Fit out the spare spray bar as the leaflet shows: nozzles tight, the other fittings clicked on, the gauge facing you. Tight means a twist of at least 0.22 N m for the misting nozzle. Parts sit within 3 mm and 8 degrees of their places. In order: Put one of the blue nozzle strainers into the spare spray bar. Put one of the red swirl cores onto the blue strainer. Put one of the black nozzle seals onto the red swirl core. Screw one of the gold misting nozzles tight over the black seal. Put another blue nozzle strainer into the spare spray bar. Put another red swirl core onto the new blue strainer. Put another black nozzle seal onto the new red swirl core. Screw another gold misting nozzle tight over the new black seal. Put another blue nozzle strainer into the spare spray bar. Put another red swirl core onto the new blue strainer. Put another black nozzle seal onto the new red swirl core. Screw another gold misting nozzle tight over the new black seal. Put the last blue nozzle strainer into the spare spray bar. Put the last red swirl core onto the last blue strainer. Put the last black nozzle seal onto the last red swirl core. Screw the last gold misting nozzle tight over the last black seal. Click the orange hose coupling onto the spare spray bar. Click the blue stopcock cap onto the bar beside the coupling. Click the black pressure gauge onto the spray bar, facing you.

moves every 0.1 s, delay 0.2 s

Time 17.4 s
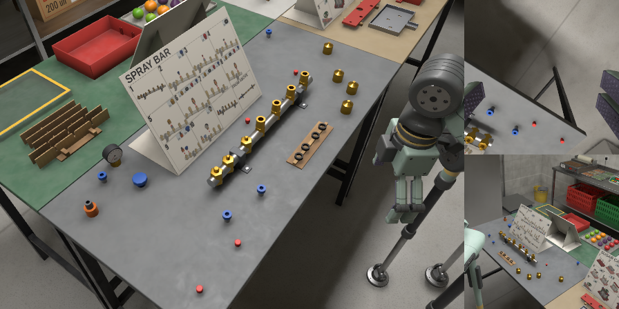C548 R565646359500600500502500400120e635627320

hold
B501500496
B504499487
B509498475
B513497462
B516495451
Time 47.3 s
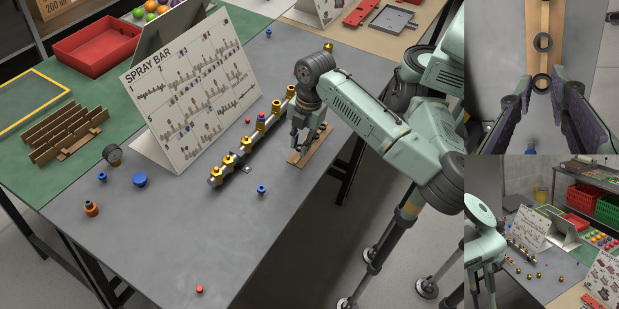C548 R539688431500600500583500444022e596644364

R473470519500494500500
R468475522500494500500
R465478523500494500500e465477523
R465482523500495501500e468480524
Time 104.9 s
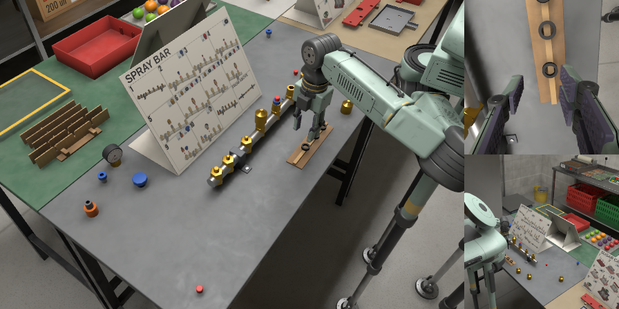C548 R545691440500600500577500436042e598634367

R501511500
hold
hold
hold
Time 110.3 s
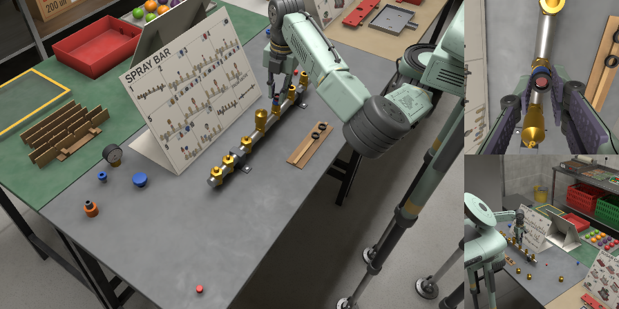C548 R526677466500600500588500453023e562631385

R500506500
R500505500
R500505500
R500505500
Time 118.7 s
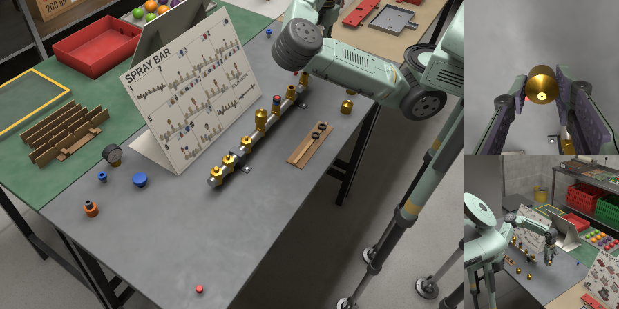C548 R561681531500600501578501437032e532628442

R473480454499483500500e516494450
R473482453499482500500e518497451
R473483452499482500500e520500452
R474484452499484500500e521502456
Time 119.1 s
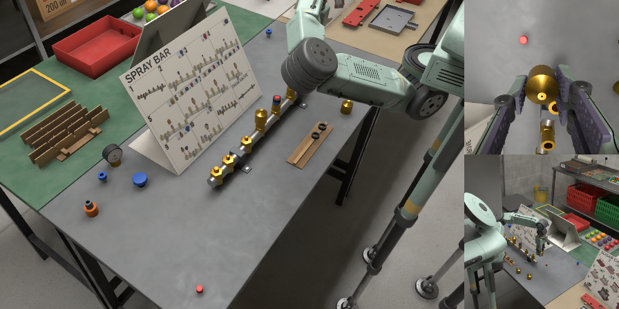C548 R549672511500600501591501459032e538626419

R473484451499484500500e523503458
R473485452499485500500e529494461
R474491450499485500500e536490461
R478498451500487500500e532498465
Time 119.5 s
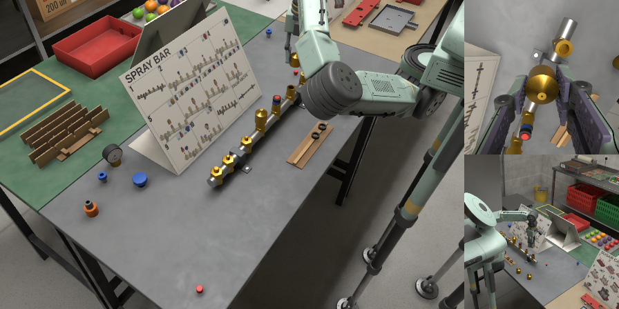C548 R538666490500600501598500482032e549626401

R480503455500489500500e525507470
R482505462499492500500
R489511476499495500500
R495514490499497500500
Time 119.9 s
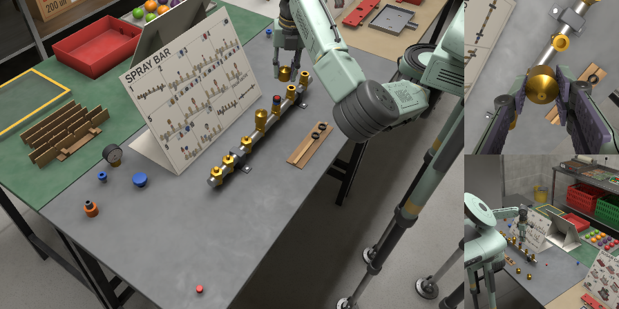C548 R529665471500600501600500500032e560628387

R499510498
R500503500
R500500500
hold
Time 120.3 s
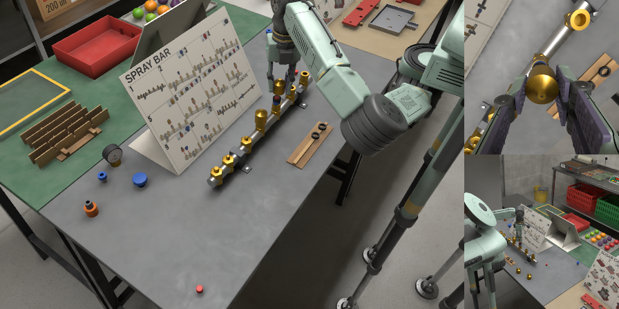C548 R526670466500600500600500504032e561630386

hold
R500502500
R499504500
R499505500
R499505500
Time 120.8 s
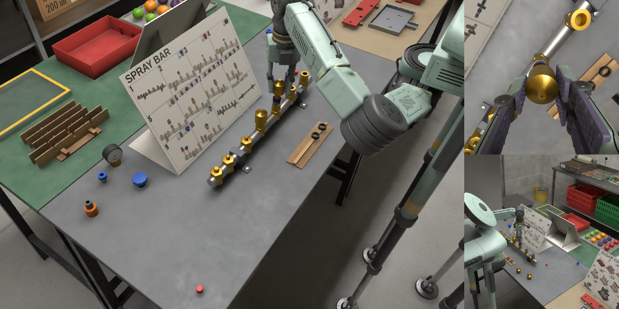C548 R526670466500600500600500504032e561631385

R499505499
R499505499
R500505500
R500505500
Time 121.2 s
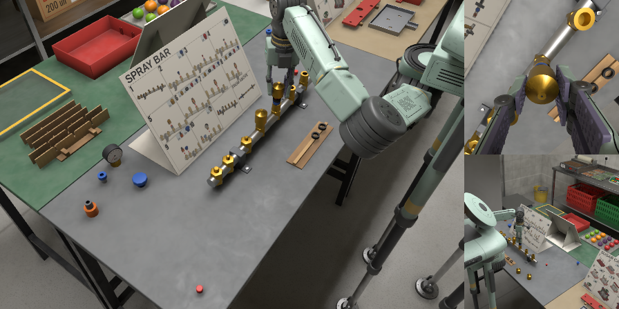C548 R526673466500600500600500504032e561632385

R500505500
R500505500
R500505500
R500505500
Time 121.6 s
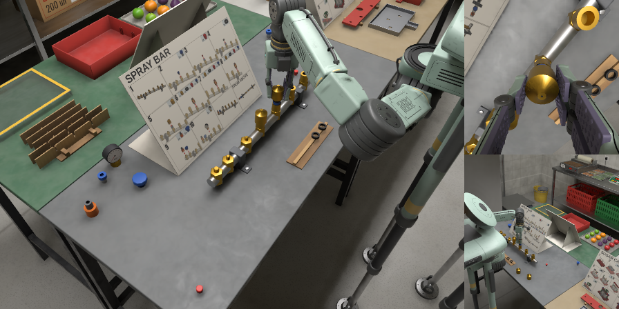C548 R526675466500600500600500504032e560633385

R500505500
R500505500
R500505500
R501505500
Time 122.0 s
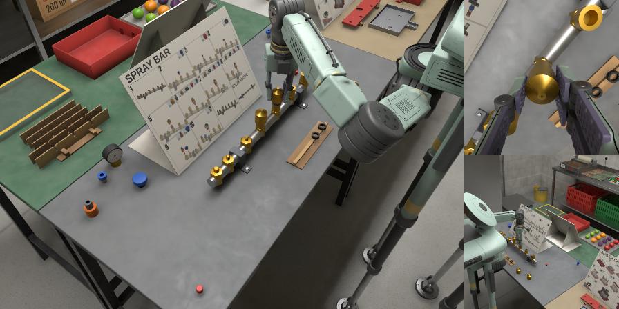C548 R526677466500600500600500504032e560634384

R501505500
R500505500
R500504500
R500504500
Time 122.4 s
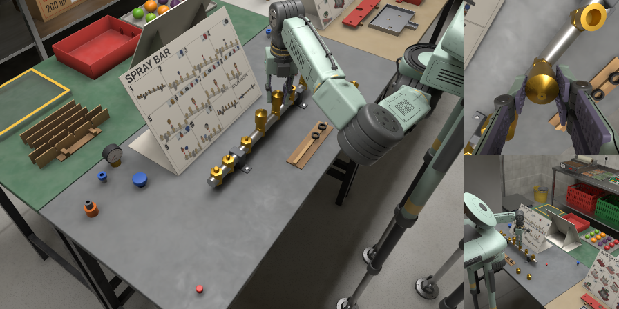C548 R526680466500600500600500504032e560635384

hold
hold
R500500500
hold
hold
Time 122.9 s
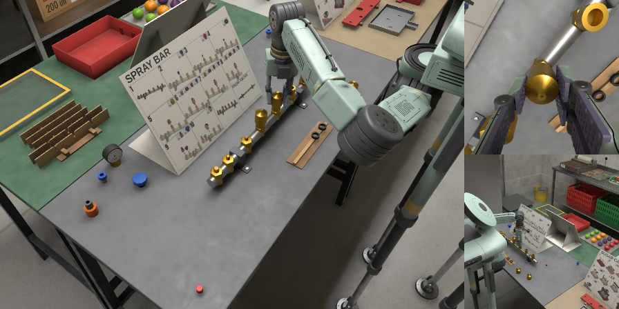C548 R526680466500600500600500504032e560636384

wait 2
R499499500500522500500e503493501
R499499500500544500500
R499499501500552500500e493511501
R499499501500553500500e496504501
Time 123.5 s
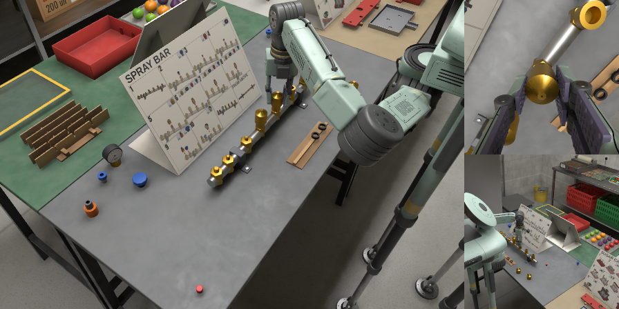C548 R526680466500600500598500482032e560636384

R499500501500554500500e497502502
R499500501500552500500e499500501
R499499501500554500500e498502501
R500499501500552500500e499500501
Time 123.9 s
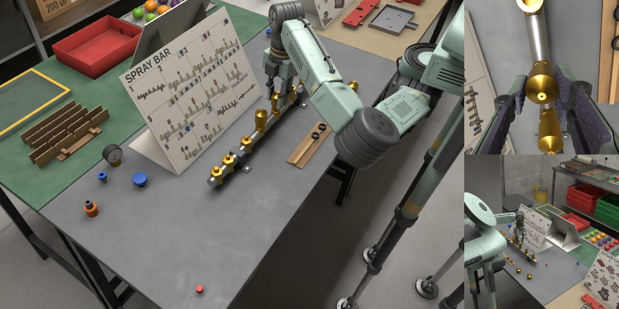C548 R526680466500600500557500418032e559638384

R500499501500554500500e500497502
R500499501500554500500e500498501
R501499501499553500500e499499501
R501499500499553500500e498501501
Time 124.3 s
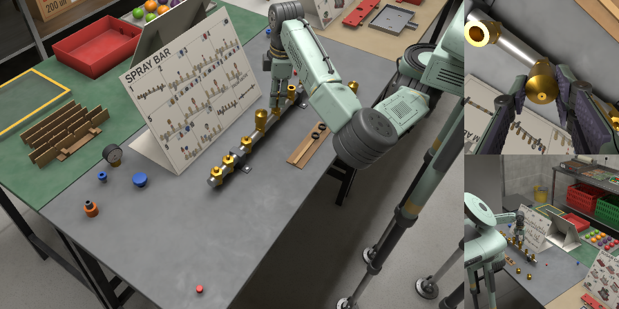C548 R526680467500600500482500402032e558638384

R501499500499553500500e499499501
R501499500499553500500e499500501
R501499500499552500500e502495500
R501498499499553500500e500499500
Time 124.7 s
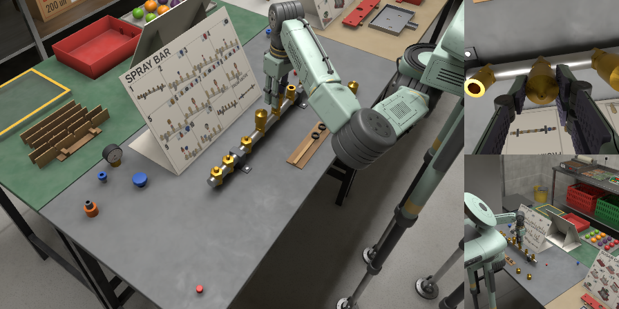C548 R526680467500600500417500444032e558638385

R501499499500553500500e501498500
R501499498500553500500e501499500
R501499498500554500500e502497500
R500499498500554500500e500502499
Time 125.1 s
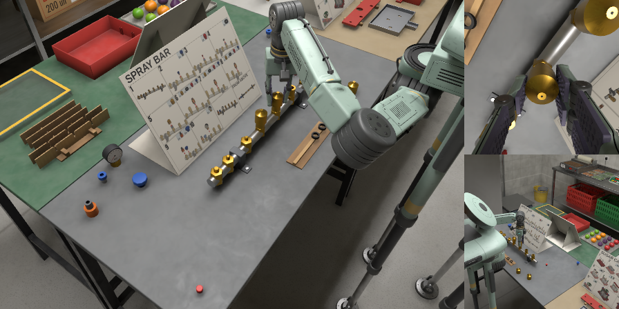C548 R526680467500600500402500518032e558638384

R500500498500553500500e501500499
R500500498500553500500e503496499
R499500498500554501500e502499499
R499499498500554501500e501501499
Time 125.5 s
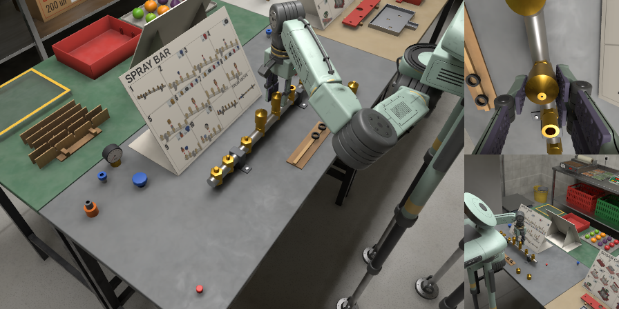C548 R527680467501600500444500583032e559637384

R499499498500554500500e500502499
R499499498500554500500e503497498
R499499498500552500500e499504499
R499499498500553500500e494515499
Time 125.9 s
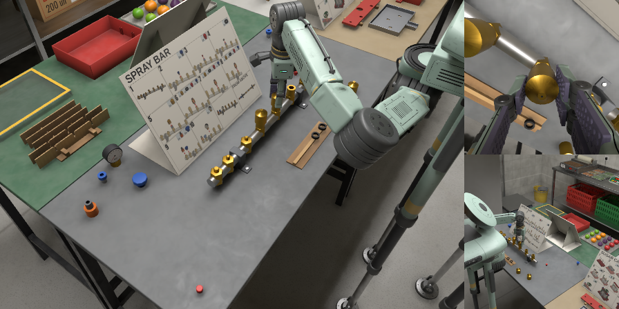C548 R527680466501600500520500598032e559637384

R498499498500554500500e490522501
R498500498500549500514
R499500499501531500511e494516501
hold
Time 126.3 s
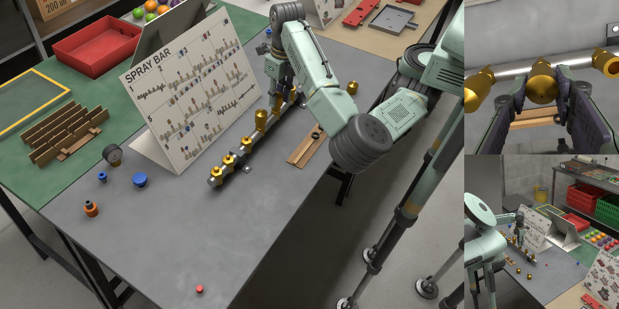C548 R526680466500600499583500555032e555646385

hold
R500500500500496500500
R500500500500477500500e505489499
R500500500500456500500
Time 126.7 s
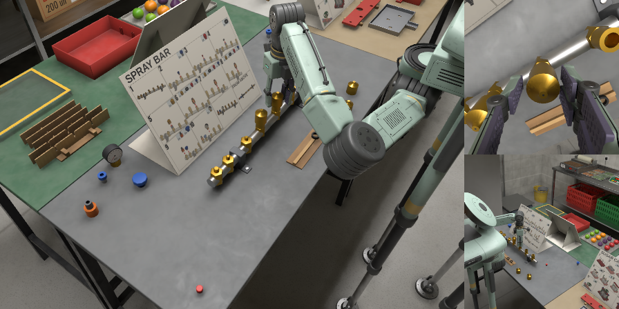C548 R526680466500600500592500539044e555647384

R501500501500447500500e511476498
R501500501500445500500e513472499
R501500501500445500500
R501500501500444500500e513474502
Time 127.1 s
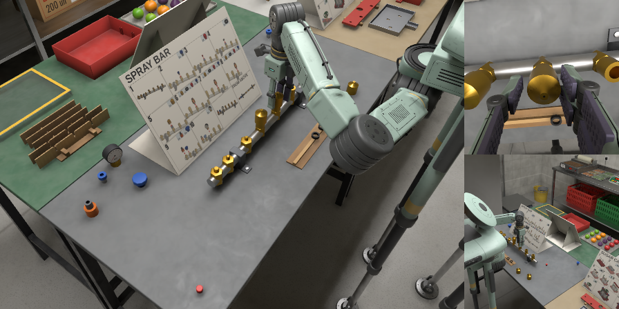C548 R526680466500600500551500586044e560637384

R500500502500444500500e509481502
R499499501500445500500e504490501
R499500501500444500500e499500500
R500500500500443500500e500500500
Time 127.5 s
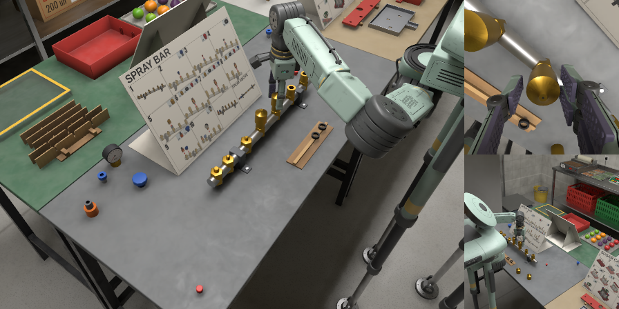C548 R526681466500600500472500596044e563629385

R500500501500444500500e500500500
R499500500500445501500e499501500
R499500501500445501500e500499500
R500500501500445500500e499501500
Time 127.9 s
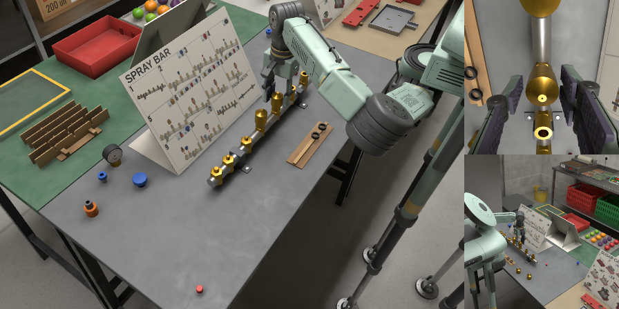C548 R526680467500600500409500542044e563629385

R500499500500444500500e500499501
R499499500500444500500e500500500
R499500499500443500500e500501500
R500500500500444500500e500502498
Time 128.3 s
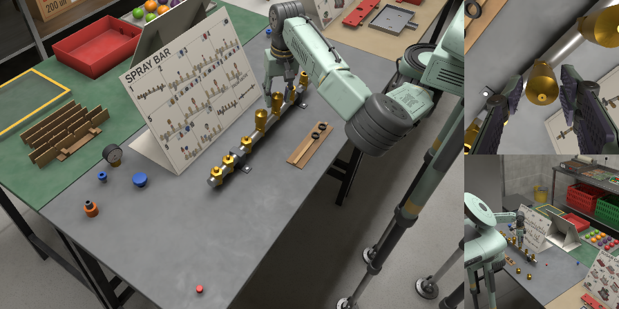C548 R526680467500600500407500463044e563629385

R500500499500443500500e499503499
R500500499500445500500e499503499
R500500499500445500500e501500499
R500500500500445500500e500501499
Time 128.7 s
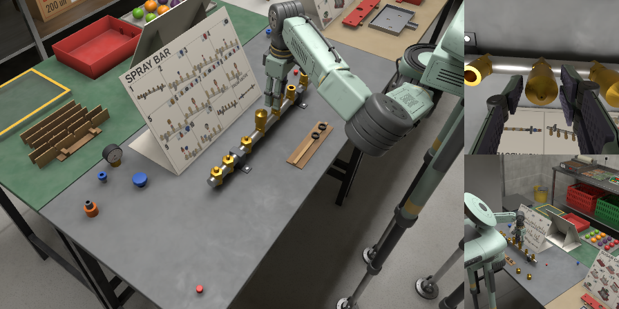C548 R526680466500600500466500406044e562630385

R500500500500444500500e501499499
R500501500500443500500e501500499
R500500500500445500500e500502499
R500500500500444500500e501498500
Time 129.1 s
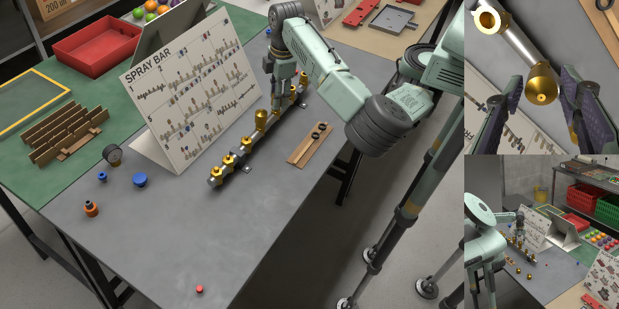C548 R526680466500600500545500411044e563629384

R500500500500444500500e502496500
R501500500500447501500e503496500
R501500500500466500500
hold
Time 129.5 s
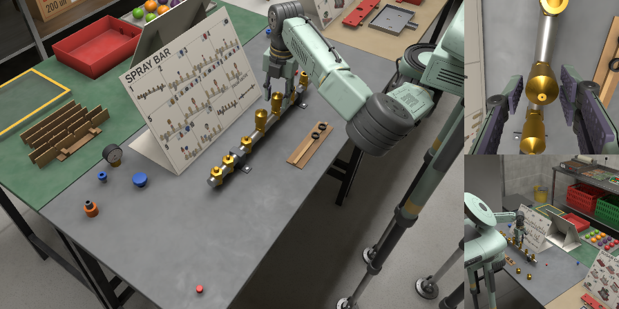C548 R526680466500600500596500472044e563628384

R500500500500498500500
R500500500500500500486
hold
hold
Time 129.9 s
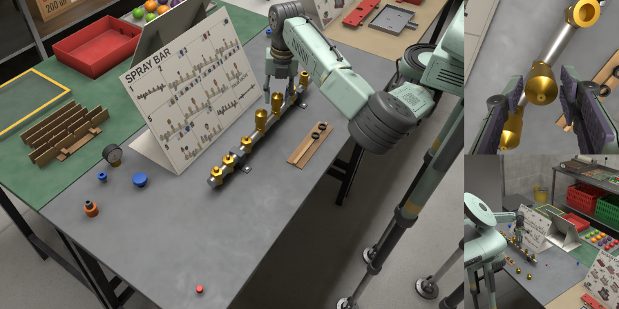C548 R526680466500600500600500492044e564628385

hold
hold
hold
R501500500500523500500
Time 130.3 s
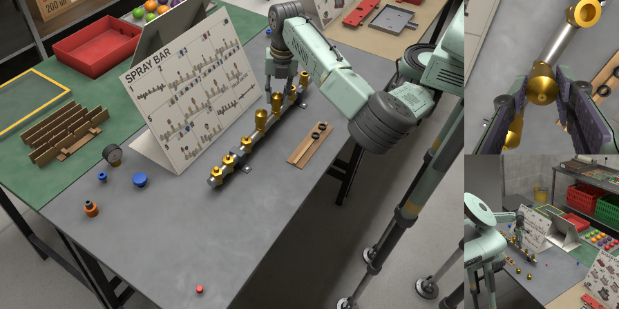C548 R526680466500600500600500492033e564628385

R501500501500546500500
R500500501500556500500e485527500
R501500500500556499500e489521500
R501500500500557499500e495509501
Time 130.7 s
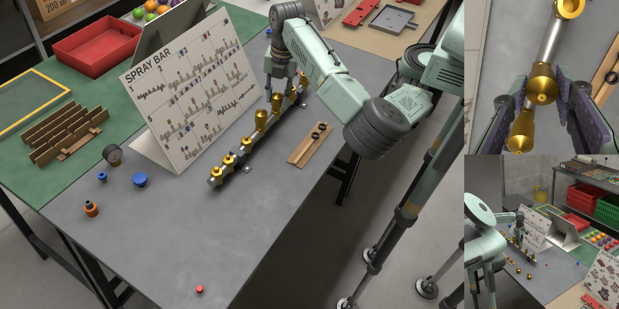C548 R526680466500600500588500452033e560635384

R501500500500557499500e500499501
R501500500500556500500e499501501
R501500500499555500500e498501501
R500500500499556500500e498501501
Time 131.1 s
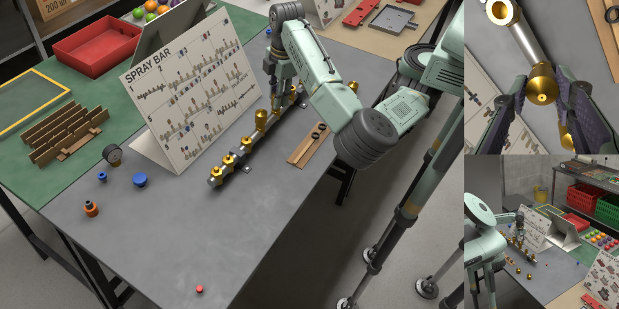C548 R526680466500600500523500403033e559638384

R500500500499556500500e501496501
R500500500499556500500e500497501
R499500500499556500500e501496500
R499500500500555500500e498502501
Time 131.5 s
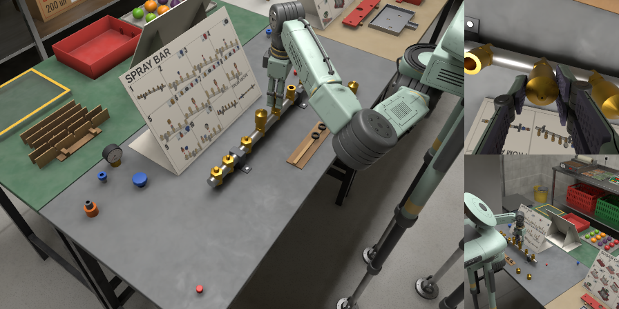C548 R526680467500600500445500417033e559638384

R499500500500555500500e499502500
R499500500500555500500e501497500
R499500499500556500500e500500500
R499501499500555501500e501501499
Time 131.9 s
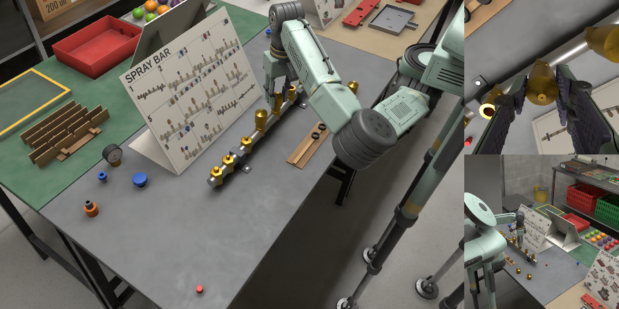C548 R526681467500600500401500484033e558638384

R499501499500554501500e500503499
R499501499500555500500e502498499
R499501499500555500500e501499500
R499501499500556500500e501498500
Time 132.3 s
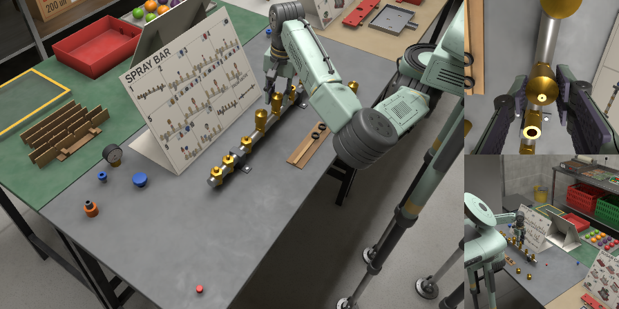C548 R526681466500600500421500561033e558638384

R499501500500556500500e499503499
R499501500500556500500e500501499
R499501500500556500500e502497499
R499501500500556500500e500501499
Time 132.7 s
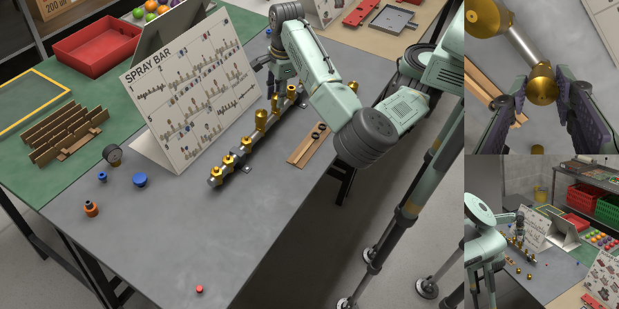C548 R526681466500600500490501600033e558638384

R500500500501556500500e495513500
R500500500501555500500e490522502
R500500500500553500514e489524502
R500500500500534500510
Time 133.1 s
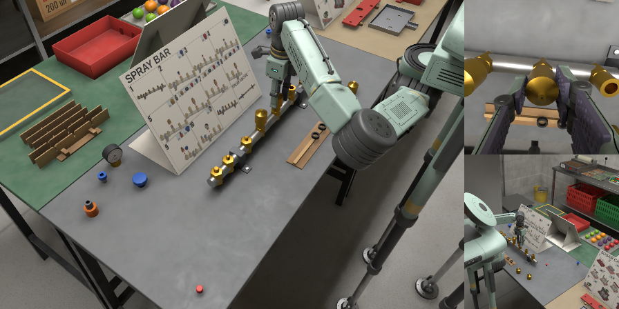C548 R526681466500600500566500575033e556642384

hold
hold
R500500500500496500500
R500500500500477500500e506489497
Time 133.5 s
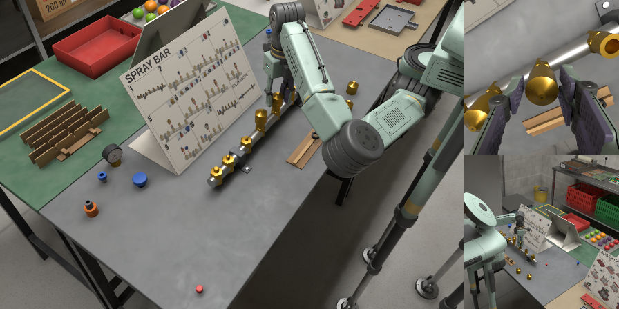C548 R526681466500600499590500543043e554646385

R500500500500456500500e510479497
R500500500500446500500e512475497
R500500500501444500500e513475498
R500500500501444500500
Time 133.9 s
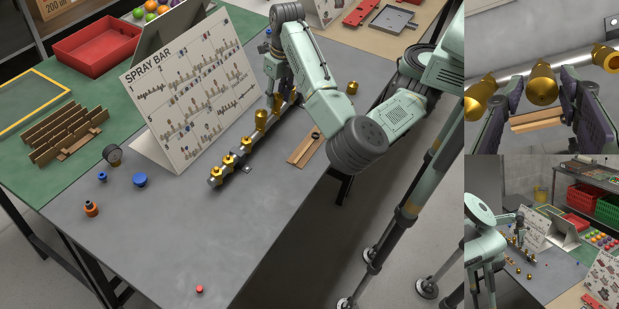C548 R526681466500600499564501577043e558639384

R501499500500444500500e514474501
R500500500500443500500e510481501
R500500500500443500500e506489501
R500500500500445500500e500501499
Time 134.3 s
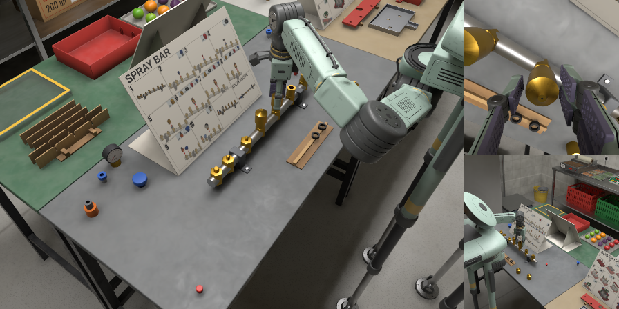C548 R526681466500600499486501599043e563629385

R500500500500444500500e501500499
R500500500500444501500e500500500
R500500500500444500500e500501500
R500500500500444500500e499503499
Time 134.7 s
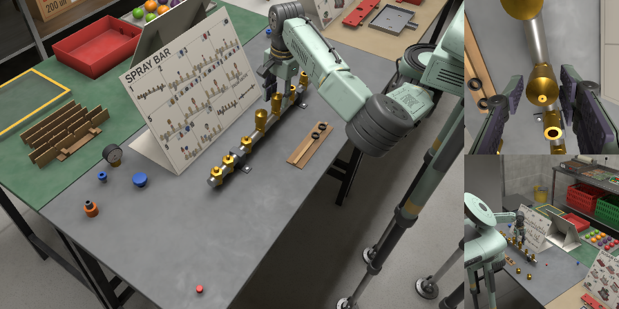C548 R526681466500600500418500558043e563629384

R500500500500445500500e499503499
R500500500500444500500e498503500
R500500500500443500500e500499500
R500499500500444500500e499501500
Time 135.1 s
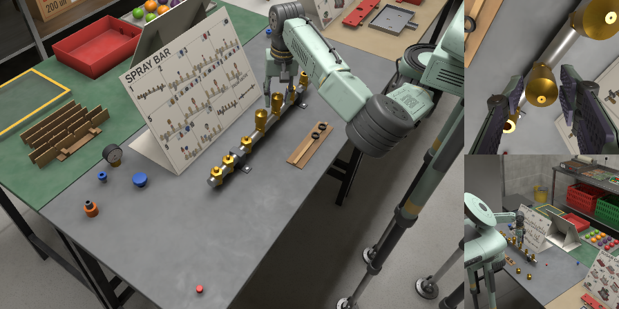C548 R526681466500600500402500479043e563630384

R500500500500444500500e500499501
R500500501500444500500e499500501
R499500501500445500500e499502500
R499500500500444500500e500499501
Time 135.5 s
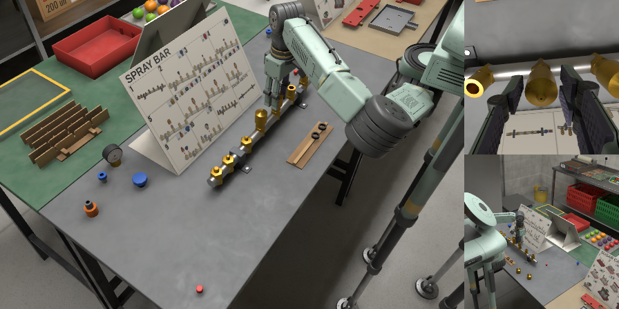C548 R526681466500600500450500413043e563629384

R500501500500443500500e500500500
R500500500500444500500e501499499
R500500500500443500500e500501499
R500500499500444500500e500502499
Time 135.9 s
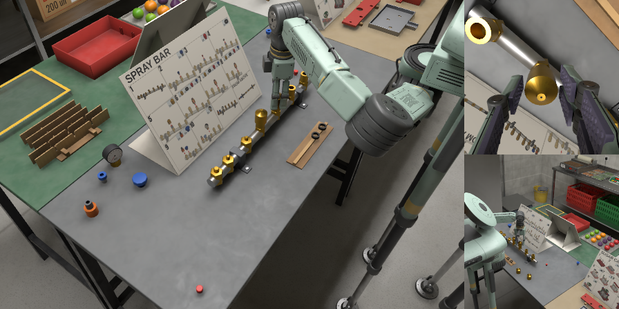C548 R526681466500600500530500405043e563629385

R500500500500444500500e501498500
R500500500500444500500e505491501
R500500500500448500500e503495501
R500500500500467500500
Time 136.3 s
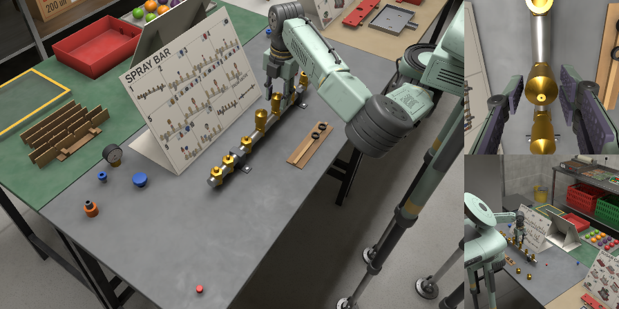C548 R526681466500600500590500457043e564628385

R500500500500488500500
hold
R500500500500500500487
hold
